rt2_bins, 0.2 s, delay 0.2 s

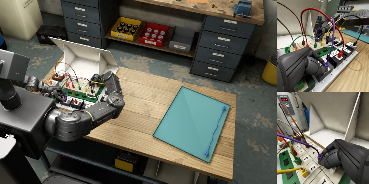R 608 -15 50, -36 60 -72, 88 47 -5, 0, tips 11 30 104, 14 48 105, 5 38 53, -9 36 47, -18 35 43. L 431 75 55, -27 -67 -69, -94 34 4, 0, tips 13 -32 104, 13 -50 106, 6 -38 52, -9 -36 47, -18 -35 43. Base. Camera -373 -599 1214, 65 17 -74, 30 -95 5

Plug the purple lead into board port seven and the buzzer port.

0 128 128 128 128 128 128 255 128 128 128 128 128 128 128 128 128 128 128 128 128 128 128 128 128 128 128 128 128 254 127 128 129 128 128 128 128 128 128 128 128 128 128 128 128 128 128 128
